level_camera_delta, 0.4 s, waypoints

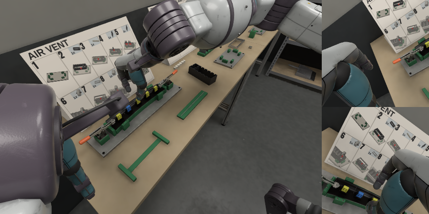R -91 344 407, -4 100 3, -72 -5 69, 17, tips 22 31 153, 23 83 154, 9 54 87. L -187 308 139, 0 100 0, 78 0 -63, 83, tips 21 14 152, 22 -126 154, 9 -54 93. Camera 493, 0 72 70, 100 0 0

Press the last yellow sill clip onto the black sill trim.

R587458538498494496526t499481500i498519500m500501505 L501501500499499501499t500500500i500497499m500500500
